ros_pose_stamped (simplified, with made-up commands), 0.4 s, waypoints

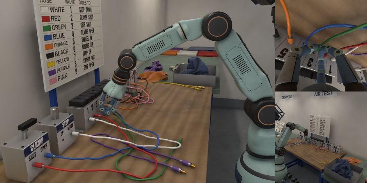R 599 86 55, 41 0 -91, 0 100 0, 5, tips 0 -18 145, 4 5 146, -6 4 146. Base. Camera 181 1003 461, 28 -91 -30, -96 -29 -1
pose: {position: {x: 0.5994, y: 0.0864, z: 0.0546}, orientation: {x: 0.003, y: 0.978, z: 0.001, w: 0.207}}
gripper: {position: 0.0051}
thumb: {thumb_x: 0.0000, thumb_y: -0.0184, thumb_z: 0.1454}
index: {index_x: 0.0044, index_y: 0.0046, index_z: 0.1458}
middle: {middle_x: -0.0057, middle_y: 0.0037, middle_z: 0.1464}
base: {forward: 0.0000, left: 0.0000, turn_left: 0.000}

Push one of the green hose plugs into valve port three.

pose: {position: {x: 0.6095, y: 0.0860, z: 0.0525}, orientation: {x: -0.008, y: 0.977, z: 0.006, w: 0.214}}
gripper: {position: 0.0148}
thumb: {thumb_x: 0.0000, thumb_y: 0.0016, thumb_z: 0.1354}
index: {index_x: -0.0196, index_y: -0.0114, index_z: 0.1258}
middle: {middle_x: 0.0203, middle_y: -0.0114, middle_z: 0.1254}
